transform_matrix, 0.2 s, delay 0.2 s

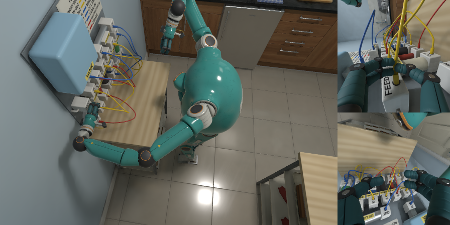R 269 -93 1252, 29 40 -87, -29 90 32, 39, tips 0 -29 130, 12 27 131, -12 28 131. L 561 236 1150, 6 -98 -21, 15 21 -97, 0, tips 0 10 130, 12 -6 131, -12 -6 131. Base. Camera 105 743 2109, 7 -48 -88, -99 -15 0
right matrix: -0.914 -0.286 0.287 0.269 -0.157 0.903 0.399 -0.093 -0.374 0.320 -0.871 1.252; gripper: 0.039; thumb: 0.000 -0.029 0.130; index: 0.012 0.027 0.131; middle: -0.012 0.028 0.131
left matrix: -0.987 0.148 0.058 0.561 -0.026 0.213 -0.977 0.236 -0.157 -0.966 -0.207 1.150; gripper: 0.000; thumb: 0.000 0.010 0.130; index: 0.012 -0.006 0.131; middle: -0.012 -0.006 0.131
base: 0.000 0.000 0.000

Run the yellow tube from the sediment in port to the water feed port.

right matrix: -0.915 -0.285 0.285 0.272 -0.157 0.903 0.399 -0.093 -0.372 0.321 -0.871 1.252; gripper: 0.040; thumb: 0.000 -0.028 0.130; index: 0.012 0.028 0.131; middle: -0.012 0.027 0.131
left matrix: -0.987 0.145 0.065 0.559 -0.033 0.214 -0.976 0.237 -0.155 -0.966 -0.207 1.149; thumb: 0.000 0.004 0.125; index: 0.012 -0.001 0.128; middle: -0.012 0.000 0.127
